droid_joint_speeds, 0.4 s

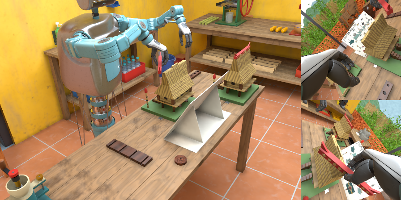R joints 108 38 -88 124 67 -82 73, 457 -89 1084, -1 0 -100, 97 25 -1, 13, tips 15 32 124, 23 61 126, 6 61 125. L joints 67 52 -37 101 78 -84 -4, 528 263 1072, 0 0 -100, -75 66 0, 36, tips 15 -21 124, 23 -72 125, 6 -72 125. Torso joints 313. Base. Camera 820 -1407 1641, -27 82 -50, 96 28 -5

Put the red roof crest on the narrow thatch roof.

[0.05, -0.59, -0.07, -0.53, -0.05, -0.38, 0.64, 1.00, 0.000, 0.000, 0.000, 0.000, 0.000, 0.000, 0.000, 0.000, 0.000, 0.00, 0.00, 0.00, 0.00, 0.00, 0.00, 0.00, 0.62, 0.000, 0.000, 0.000, 0.000, 0.000, 0.000, 0.000, 0.000, 0.000, 0.000, 0.000, 0.000, 0.000]
